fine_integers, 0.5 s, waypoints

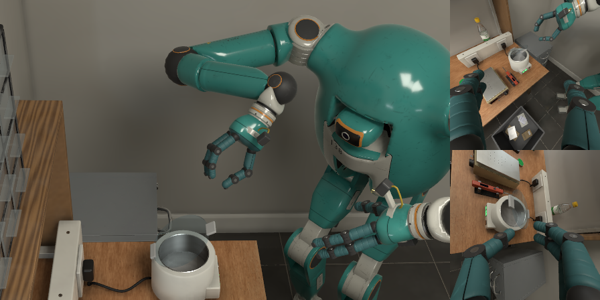R 536 -122 252, 76 -4 -64, 52 -56 65, 30, tips 0 -26 146, 12 22 147, -12 22 147. L 580 198 362, 7 -79 -60, -100 -5 -5, 126, tips 0 75 145, 12 -74 147, -12 -74 147. Camera 1407 521 1217, -62 -45 -64, -64 76 8
53600,-12227,25224,22343,11547,10063,3047,0,-2578,14562,1152,2179,14664,-1152,2179,14664,58048,19771,36173,17114,-16678,8998,12610,0,7516,14543,1151,-7410,14652,-1152,-7410,14652

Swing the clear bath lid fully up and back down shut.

55761,-6411,21609,20467,12114,8239,2775,0,-2345,14515,1152,2200,14626,-1151,2200,14626,58049,19786,36127,17110,-16668,9001,12610,0,7515,14544,1152,-7410,14652,-1151,-7410,14652
